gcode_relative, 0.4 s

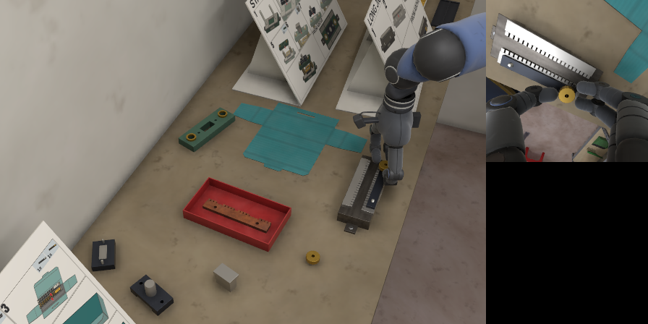R 527 -231 44, 0 0 -100, 70 -72 0, 29, tips 0 -26 158, 15 25 160, -15 25 160. Base. Camera 86 670 987, 50 -52 -69, -73 -69 -1

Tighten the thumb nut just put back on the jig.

G91 G1 X0.0 Y0.0 Z0.0 A0.0 B0.0 C0.0 S18.8
M100 (thumb) 0.0 4.4 0.0
M100 (index) 0.0 -5.7 0.0
M100 (middle) 0.0 -5.3 0.0
